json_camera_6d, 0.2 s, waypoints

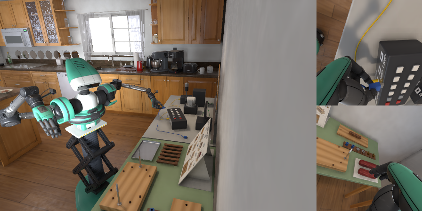R -533 127 996, 4 92 38, 80 20 -57, 96, tips 15 -12 123, 21 106 124, 4 106 125, -13 107 122, -28 104 102. L 42 18 1971, 72 39 -57, 10 -88 -47, 0, tips 15 -37 124, 16 -57 125, 6 -45 63, -10 -43 56, -22 -42 51. Base. Camera 899, -3 -92 -38
{"right": {"position": [-0.533, 0.127, 0.996], "rotation": [0.601, -0.326, 0.730, 0.798, 0.202, -0.567], "gripper": 0.096, "thumb": [0.015, -0.012, 0.123], "index": [0.021, 0.106, 0.124], "middle": [0.004, 0.106, 0.125], "ring": [-0.013, 0.107, 0.122], "little": [-0.028, 0.104, 0.102]}, "left": {"position": [0.042, 0.018, 1.971], "rotation": [0.687, -0.285, 0.668, 0.096, -0.876, -0.473], "gripper": 0.000, "thumb": [0.015, -0.037, 0.124], "index": [0.016, -0.057, 0.125], "middle": [0.006, -0.045, 0.063], "ring": [-0.010, -0.043, 0.056], "little": [-0.022, -0.042, 0.051]}, "base": [0.000, 0.000, 0.000]}

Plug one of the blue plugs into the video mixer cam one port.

{"right": {"position": [-0.533, 0.127, 0.996], "rotation": [0.601, -0.325, 0.730, 0.798, 0.203, -0.567], "gripper": 0.096, "thumb": [0.015, -0.012, 0.123], "index": [0.021, 0.106, 0.124], "middle": [0.004, 0.106, 0.125], "ring": [-0.013, 0.107, 0.122], "little": [-0.028, 0.104, 0.102]}, "left": {"position": [0.043, 0.054, 2.010], "rotation": [0.649, -0.254, 0.717, 0.052, -0.926, -0.375], "gripper": 0.000, "thumb": [0.019, -0.059, 0.114], "index": [0.020, -0.036, 0.115], "middle": [0.006, -0.045, 0.063], "ring": [-0.010, -0.044, 0.056], "little": [-0.022, -0.042, 0.051]}, "base": [0.000, 0.000, 0.000]}
